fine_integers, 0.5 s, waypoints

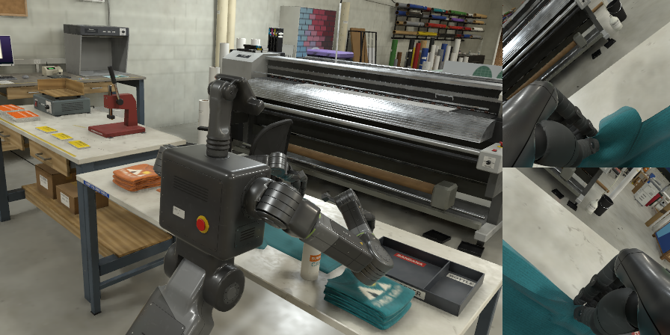R 596 -166 49, 19 0 -98, 98 -1 19, 0, tips 14 39 125, 20 51 126, 3 50 126, -12 47 122, -28 49 109. L 597 111 110, 24 0 -97, -97 1 -24, 0, tips 15 -39 125, 19 -52 126, 4 -48 125, -12 -47 122, -27 -49 110. Base. Camera -814 -861 778, 71 63 -31, 68 -73 6
59556,-16642,4939,21333,21030,2039,0,1369,3860,12487,2035,5082,12571,308,5007,12559,-1248,4711,12202,-2792,4922,10948,59657,11143,11050,-20808,21045,-2504,0,1453,-3884,12486,1916,-5169,12594,403,-4813,12542,-1248,-4678,12197,-2720,-4898,10961,0,0,0

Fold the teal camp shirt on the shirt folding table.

59553,-16656,5014,21324,21022,2038,0,1859,6987,11017,1931,3251,11788,445,4187,12096,-1247,4703,12202,-2770,4951,10947,59649,11140,11070,-20804,21043,-2504,0,1851,-6955,11022,1958,-3288,11785,483,-4009,12128,-1246,-4760,12193,-2709,-4938,10959,0,-10,-2
